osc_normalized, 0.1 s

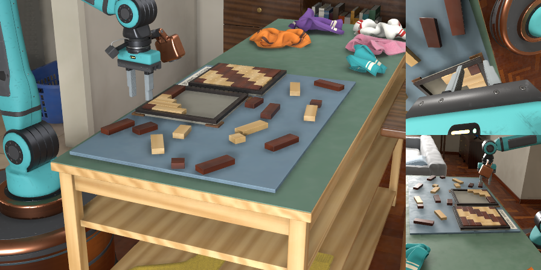R 483 -178 71, 0 1 -100, -91 40 1, 45. Camera 938 -1744 612, -17 91 -38, 98 18 -1

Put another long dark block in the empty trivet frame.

[-0.036, -0.118, -0.018, 0.003, -0.001, -0.028, 0.19]
